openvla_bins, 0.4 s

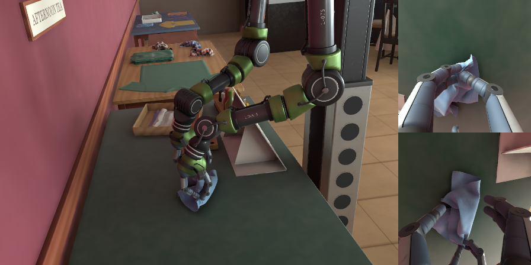R -9 110 1323, 41 81 42, 91 -41 -9, 70, tips 0 -44 145, 12 43 147, -12 43 147. L -7 202 1198, 14 89 42, -94 25 -22, 0, tips 0 -1 143, 12 -14 146, -12 -18 145. Base. Camera 743, -7 -90 -42

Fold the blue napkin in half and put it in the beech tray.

135 144 132 128 129 127 142 128 128 128 128 128 128 128 128 128 128 128 128 128 128 128 0 128 128 128 128 128 128 128 128 128 128 128 128
